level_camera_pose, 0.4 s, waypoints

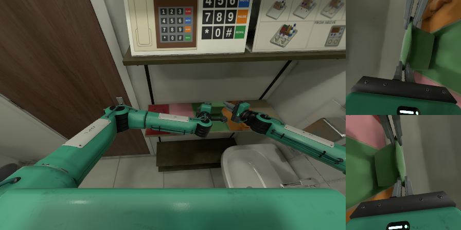R 311 485 483, -43 26 86, -2 -96 28, 9. L 198 486 479, 32 26 91, 1 96 -28, 8. Base. Head 0 50. Camera 1628, 0 77 64, 100 0 0
R578621371457526586498404528009 L550621370532526591501596472008 B500500500 E500500

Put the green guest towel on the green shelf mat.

R578637356457499590500400499005 L551637355531499595499600501000
